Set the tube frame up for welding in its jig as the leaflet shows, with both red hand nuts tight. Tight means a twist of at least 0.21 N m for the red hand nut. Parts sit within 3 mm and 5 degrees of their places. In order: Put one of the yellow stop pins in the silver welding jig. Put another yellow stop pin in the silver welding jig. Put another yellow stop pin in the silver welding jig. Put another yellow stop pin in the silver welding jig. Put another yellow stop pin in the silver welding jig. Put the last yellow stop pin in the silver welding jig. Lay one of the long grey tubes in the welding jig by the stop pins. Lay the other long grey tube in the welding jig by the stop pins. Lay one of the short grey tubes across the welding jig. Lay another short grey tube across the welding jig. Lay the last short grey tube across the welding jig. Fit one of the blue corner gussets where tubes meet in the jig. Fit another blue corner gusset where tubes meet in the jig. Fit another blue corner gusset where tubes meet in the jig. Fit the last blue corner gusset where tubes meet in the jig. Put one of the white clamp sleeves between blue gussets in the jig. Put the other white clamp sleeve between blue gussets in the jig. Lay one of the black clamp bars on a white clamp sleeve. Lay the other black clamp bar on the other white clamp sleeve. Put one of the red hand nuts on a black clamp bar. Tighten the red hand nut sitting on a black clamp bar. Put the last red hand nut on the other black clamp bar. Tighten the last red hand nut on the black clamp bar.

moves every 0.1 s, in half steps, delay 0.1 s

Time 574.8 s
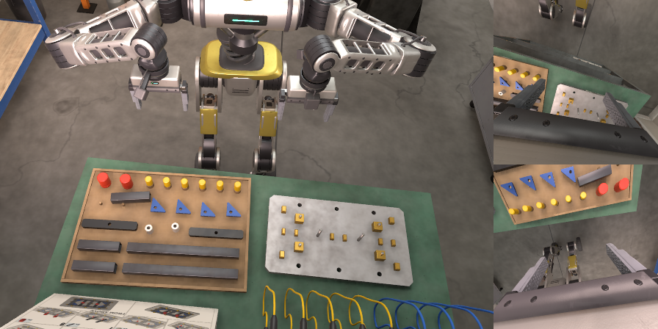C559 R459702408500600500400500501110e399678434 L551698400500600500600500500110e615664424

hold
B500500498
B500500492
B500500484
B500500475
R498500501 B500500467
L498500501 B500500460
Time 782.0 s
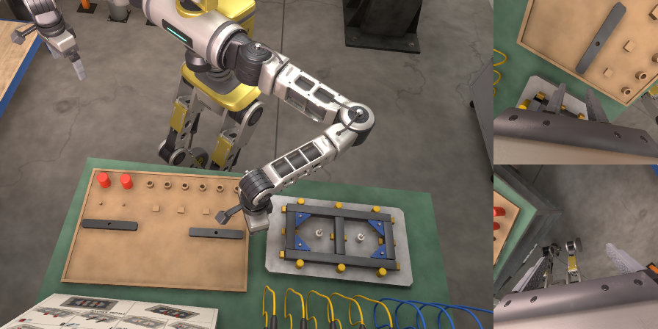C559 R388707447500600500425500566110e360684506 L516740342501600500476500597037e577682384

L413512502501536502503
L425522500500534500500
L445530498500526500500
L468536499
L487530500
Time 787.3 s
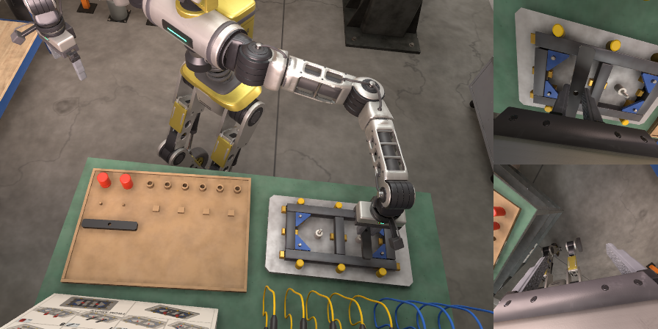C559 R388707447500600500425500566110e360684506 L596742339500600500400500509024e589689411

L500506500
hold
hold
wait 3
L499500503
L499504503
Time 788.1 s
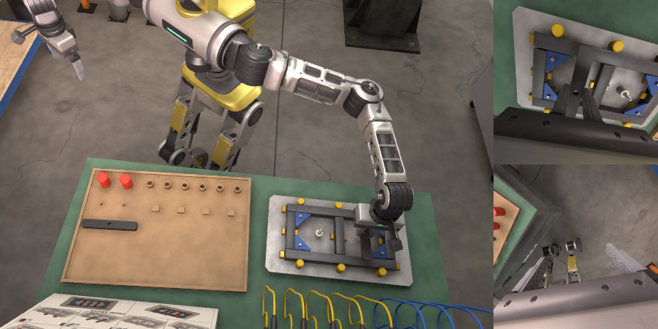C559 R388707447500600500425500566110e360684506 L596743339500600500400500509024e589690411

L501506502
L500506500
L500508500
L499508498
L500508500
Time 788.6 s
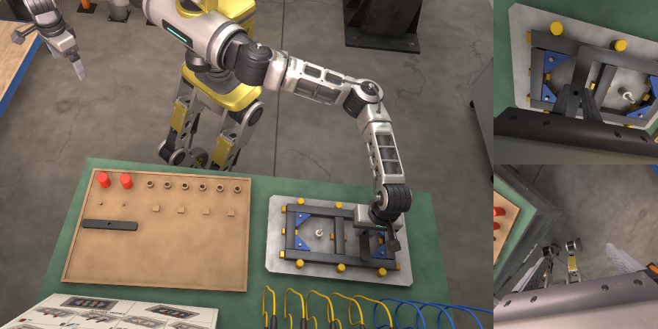C559 R388707447500600500425500566110e360684506 L596746339500600500400500509024e589690411

L500508500
L501508502
L500508500
L498506501
L497506499
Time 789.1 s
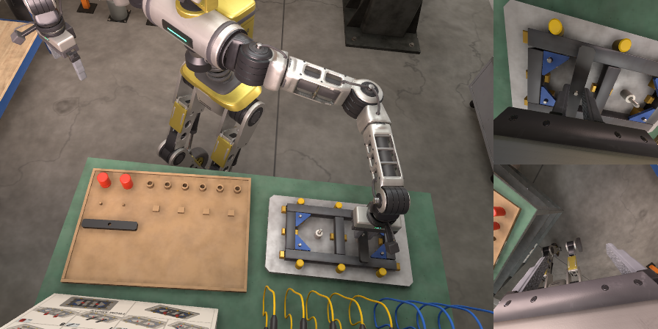C559 R388707447500600500425500566110e360684506 L596748339500600500400500509024e589690411

L500506500
L500506500
hold
hold
hold
L500502500500500500515
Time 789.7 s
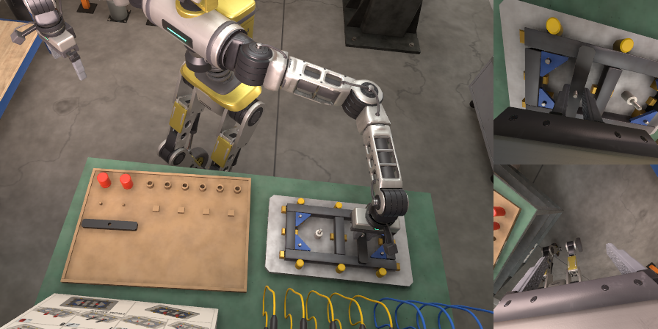C559 R388707447500600500425500566110e360684506 L596750339500600500400500509024e589690411

L500502500500500500509
L500500500
hold
L498488501
L496470501
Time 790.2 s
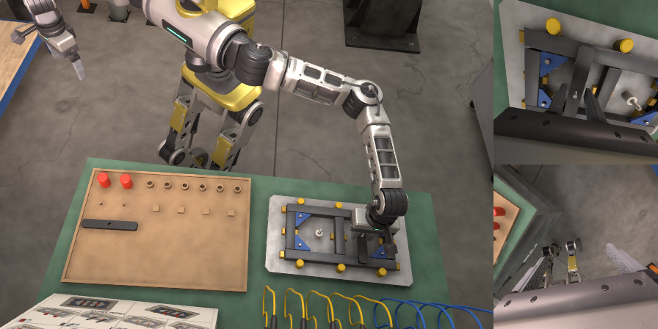C559 R388707447500600500425500566110e360684506 L596750339500600500400500509033e589690411

L473458502500506500500e502496506
L439458504500516500500e502498506
L411468504502524499504e500498500
L397484505502526499500e498500494
L392496504500526500497e496502489
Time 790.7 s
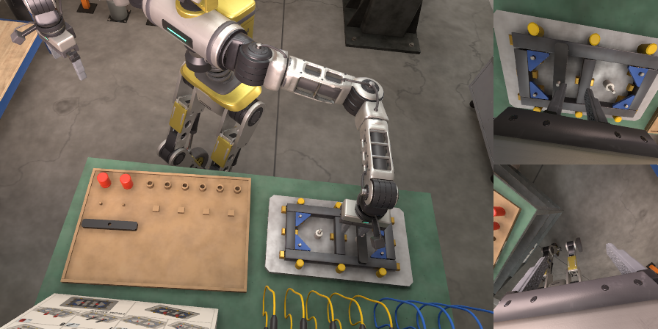C559 R388707447500600500425500566110e360684506 L584741340500600500402500519037e590689411

L390498505501526502500
L390498505501526502500
L392500504501528502500
L393502506500528500500e487494458
L391502506500526500500e483494451
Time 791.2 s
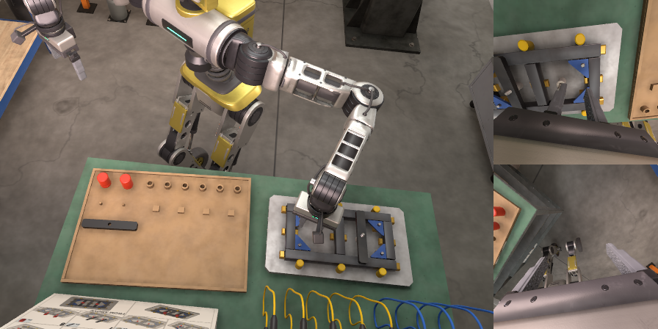C559 R388708447500600500425500566110e360683506 L555740341500600500410500543034e588688405

L390500505501526502505e476492443
L389500501501528502500e469484434
L389502501501528502497e462482430
L390502503500528500500e455482428
L390498505500528500500
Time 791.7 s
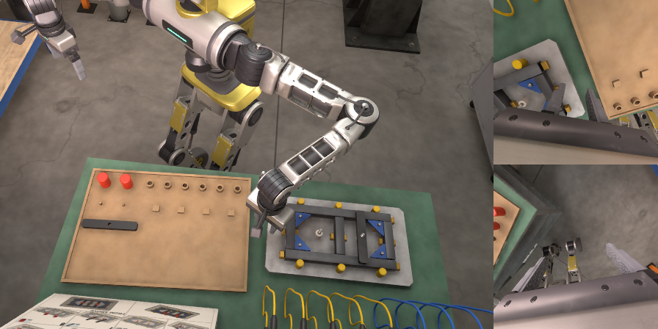C559 R388707447500600500425500566110e360684506 L526741342500600500424500564037e580685389

L392498504501526502500
L394502503501526502500
L394504503501528502500
L392502504500528500500
L392500502498528501505
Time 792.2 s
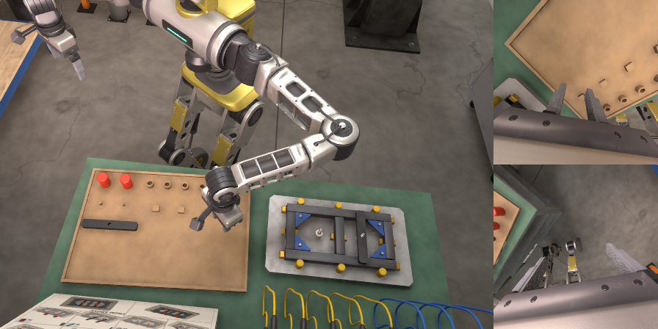C559 R388707447500600500425500566110e360684506 L497741344500600500442500582036e563679370

L394500501499528503500e407482451
L392500504501526502497e405482458
L390498505500526500500e399486464
L389498507500528500500e399492472
L391498506498528501500e398492481
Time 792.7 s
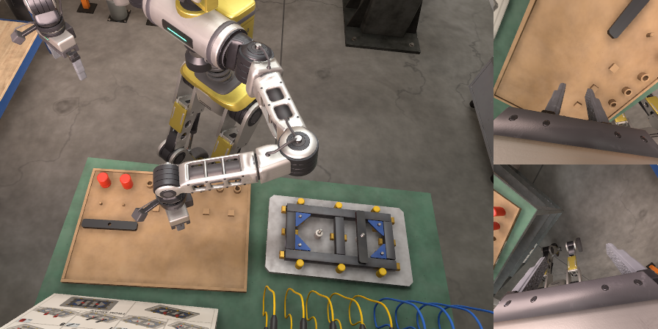C559 R388708447500600500425500566110e360684506 L465741345501600500467500595038e532675356

L391500506501528502500
L389498505501526502500
L387500506500526500500
L393506506498526501505
L401520505499526503500
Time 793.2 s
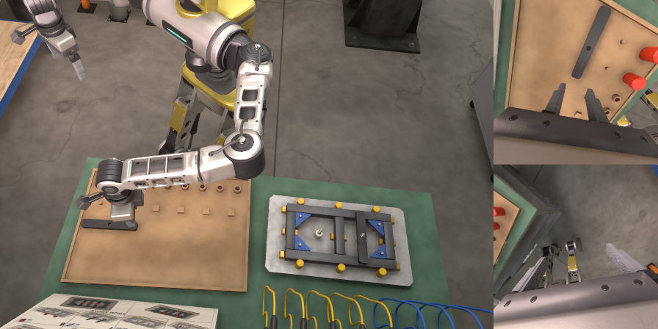C559 R388707447500600500425500566110e360684505 L438741347501600501490499599038e508675355

L425532502499522503500
L460540498498512501497
L486534496
hold
L499504498
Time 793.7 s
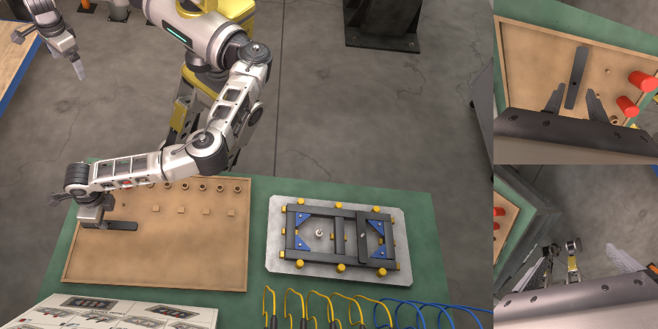C559 R388707447500600500425500566110e360684505 L421749348500600500505500600040e491680360

L500500500
hold
hold
hold
L501518497
L503538495
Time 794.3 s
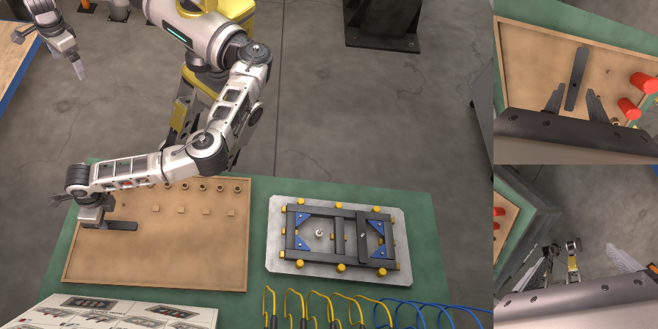C559 R388707447500600500425500566110e360684506 L421750347500600500505500600040e491681359

L503542497
L502534499
L502522499
L502516499
hold
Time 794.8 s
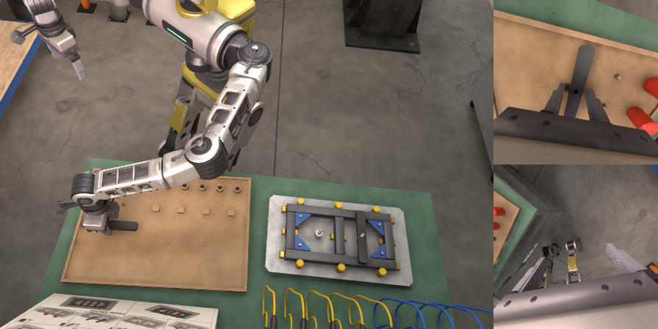C559 R388707447500600500425500566110e360684506 L422758347500600500505500600040e491685360

hold
L498500501500500500460
hold
hold
L500500500
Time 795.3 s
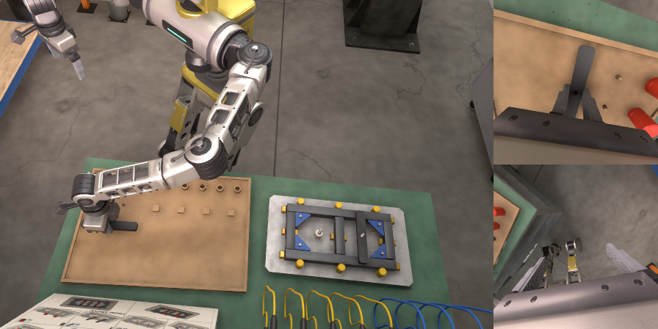C559 R388707447500600500425500566110e360684506 L422758347500600500505500600024e490685360

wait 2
L500478500
L504454501
L520426498501496502500
L541414498500492500500
L566426496500480500500
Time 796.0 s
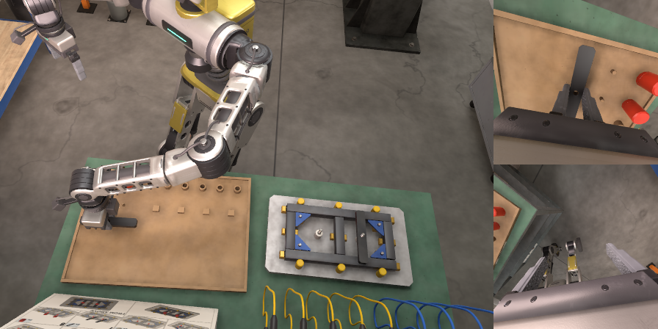C559 R388708447500600500425500566110e360684506 L425748347500600500503500600024e497678358

L587454498502470499500
L606480497502464499500e607482488
L614492496502464499500e610484495
L616494497500466500500
L616494497500466500500
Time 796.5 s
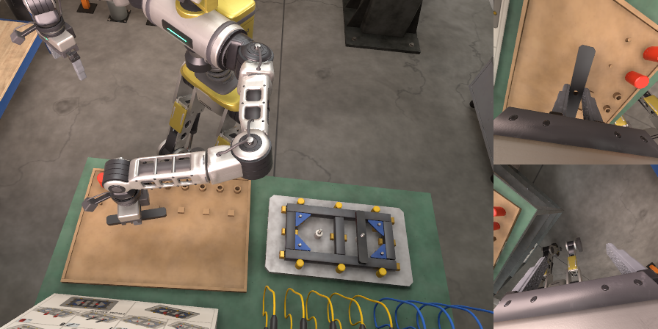C559 R388707446500600500425500566110e360684506 L447739346500600500478500597024e518674355

L616496496501466497500
L614498496501466497500
L614498496500466500500
L616496497500466500500
L616498497502466499500
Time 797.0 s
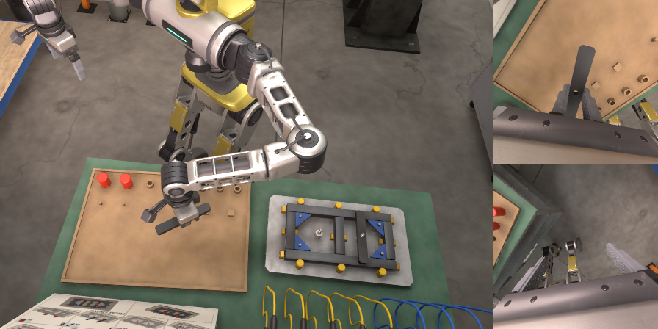C559 R388708447500600500425500566110e360684506 L478738344500600500449500586024e548676361

L614500496501466497500
L611500495499466498500
L611498495500466500500
L612496497500466500500
L611494499499466498500
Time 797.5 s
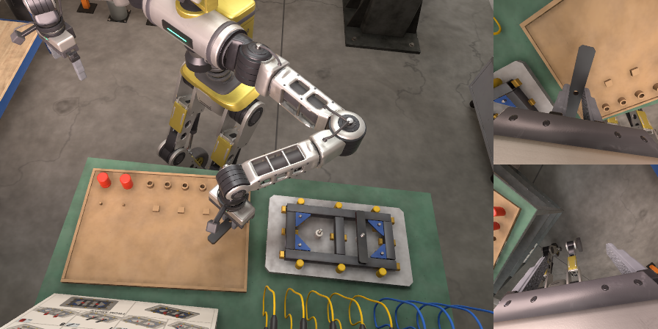C559 R388707447500600500425500566110e360684506 L508738343499600500424500565024e572681378

L610494497499466498500e548530573
L611494495502466499500e540528569
L610496495500466500500e533522565
L608496498499468498500e528516563
L608494496500468500500e521512554
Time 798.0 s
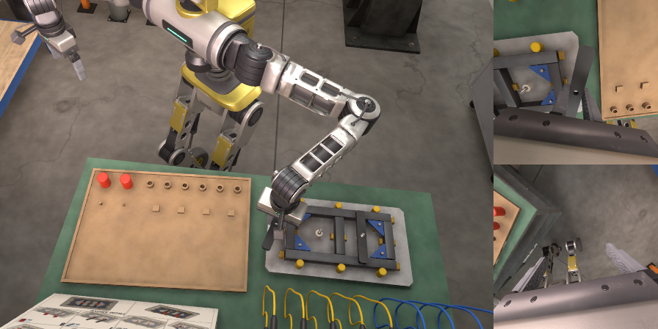C559 R388708447500600500425500566110e360684506 L538738342500600500408500538024e585688397

L607494494500470500500e516506545
L595504496502472499500e511508534
L575512498499474498500e506510525
L546518500499484498500
L521518502
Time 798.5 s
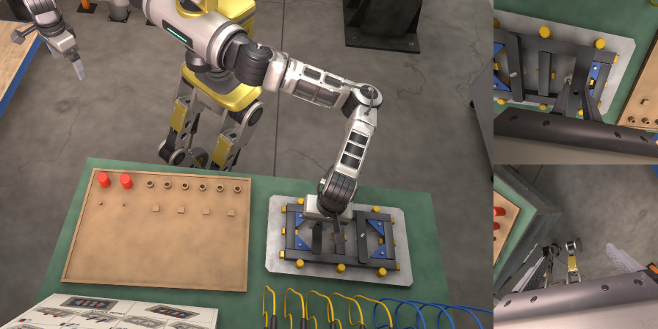C559 R388707447500600500425500566110e360683506 L566739341500600500400500510024e589691409

L504516501
L500512500500498500500
L500506500
L500500500500500500500
hold
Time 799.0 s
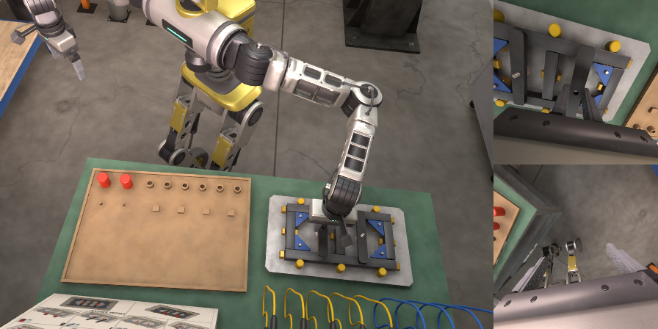C559 R388707447500600500425500566110e360684506 L567743341500600500400500509024e589691410

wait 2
L501498502
L501502504
L500506506
L499508504
L501506502
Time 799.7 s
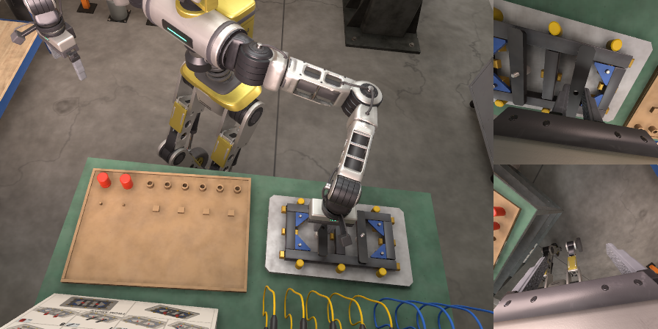C559 R388707447500600500425500566110e360684506 L567744342500600500400500509024e589691410

L500506500
L500506500
L500508500
L500508500
L500508500
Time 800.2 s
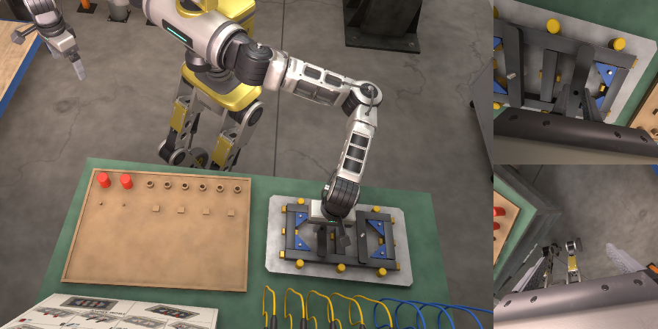C559 R388707447500600500425500566110e360684506 L567746342500600500400500509024e589691411

L500510500
L498510501
L498508501
L500508500
L501506502
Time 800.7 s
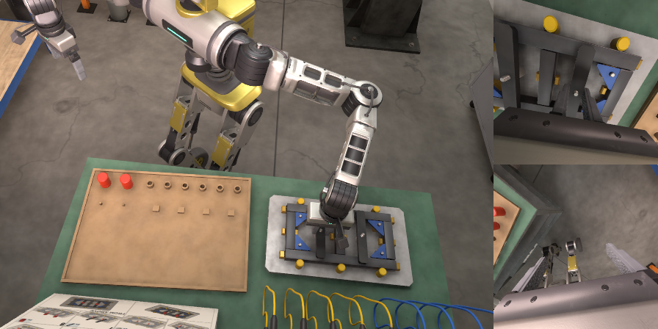C559 R388707447500600500425500566110e360684506 L567749342500600500400500509024e589691410

hold
hold
L500498500
hold
hold
hold
L500500500500500500514
L500500500500500500509
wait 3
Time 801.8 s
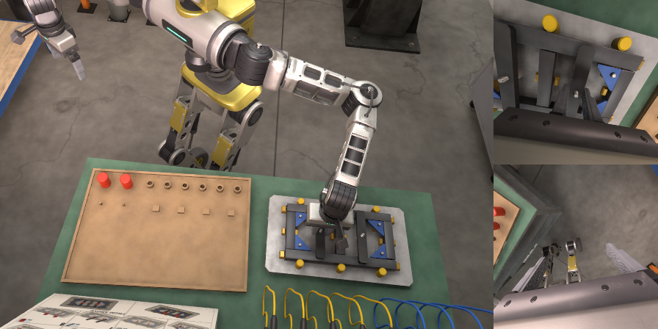C559 R388707447500600500425500566110e360684506 L567750342500600500400500509029e589691410

hold
L500494500
L498476501
L481462506
L448460514
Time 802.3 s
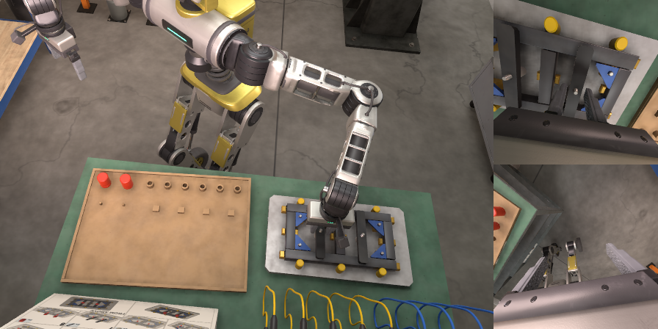C559 R388707447500600500425500566110e360684506 L567747342500600500400500509033e589691410

L417466522500500500506e496502487
L401478524e493504477
L397490526
L397496526500500500500
L397498526
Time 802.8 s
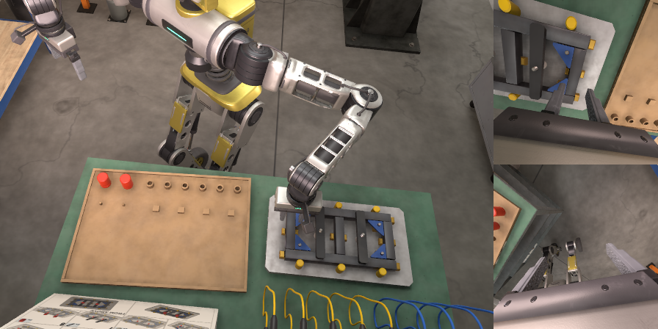C559 R388707447500600500425500566110e360683506 L540740349500600500400500509039e587689404

L395500526e478490444
L396502528e472488437
L398500527e464482432
L398500527501500502504e454480426
L394498524501500502500
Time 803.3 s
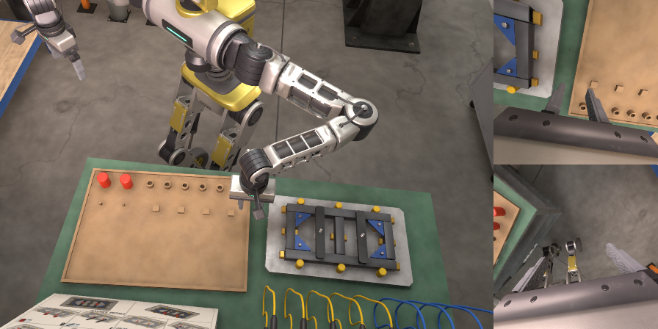C559 R388707447500600500425500566110e360683506 L516740356501600500400501509039e581686390

L395498526
L393500527
L392502529
L392502529
L394500531
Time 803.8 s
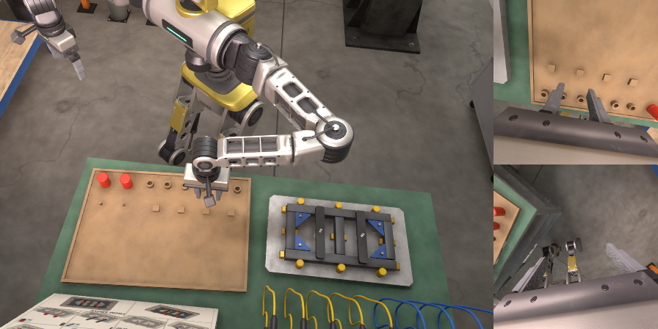C559 R388707447500600500425500566110e360683506 L484740364501600500400501509043e556676365

L394498529501500502504
L396498528e390478461
L396498528e389478472
L398498527
L396500530
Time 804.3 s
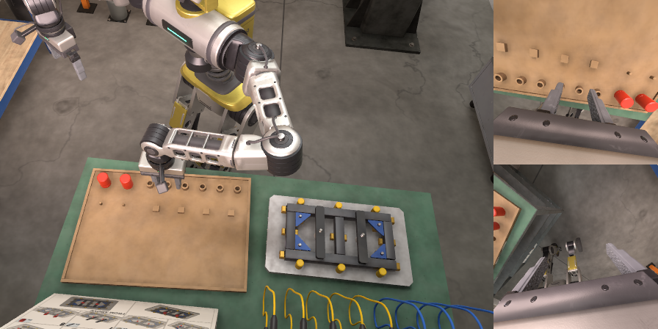C559 R388708447500600500425500566110e360684506 L456740372500600500400500509047e525671356

L396502528
L395502526
L406502521
L431500515
L459500509
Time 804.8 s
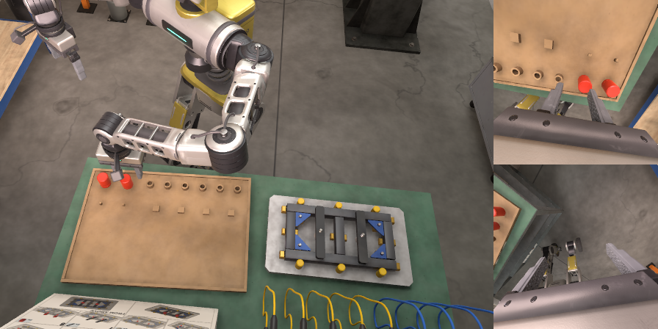C559 R388707447500600500425500566110e360684505 L432741378500600500400500509047e502672357

L482500501
L496500499
hold
hold
L502516499
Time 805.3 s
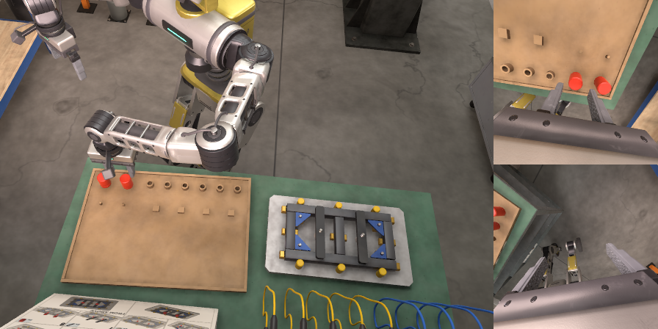C559 R388707447500600500425500566110e360684506 L429741379500600500400500509047e497672358

L504534499
L504546501
L501548502e492518500
L498538501e492512502
Re500502500 L500526500
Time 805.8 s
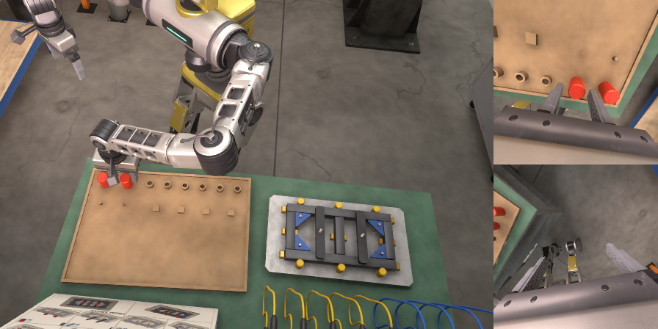C559 R388707447500600500425500566110e360683506 L429750379500600500400500509047e496676358

L502516499e500506500
L500508500e499508498
L500508500
hold
hold
